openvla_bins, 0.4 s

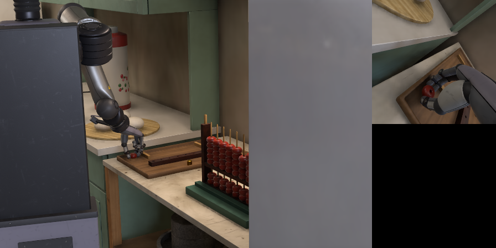R -176 100 2046, 3 97 25, 74 -19 64, 19, tips 13 25 104, 20 56 105, 5 56 105, -8 34 53. Base. Camera 628, -3 -97 -25

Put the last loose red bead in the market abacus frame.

128 120 126 128 128 128 14 128 128 128 128 128 128 128 128 128 128 128 126 128 128 128
